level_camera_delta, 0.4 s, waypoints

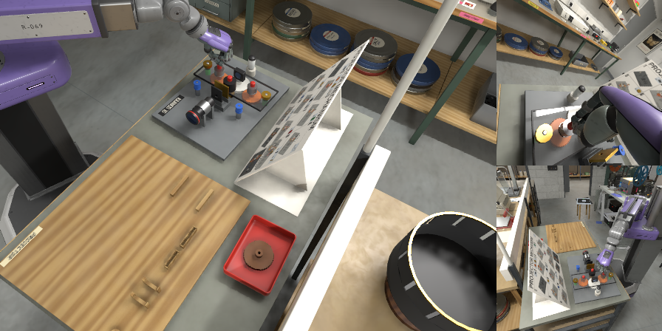R -43 745 883, 0 100 0, 98 0 18, 0, tips 15 45 119, 23 54 121, 6 53 121, -9 31 77, -18 32 69. Base. Camera 842, 5 83 56, 100 -6 0

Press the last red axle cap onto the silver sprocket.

R500509500500500500503t500494503i501503501m501504502r500500501l500501500 B500500500
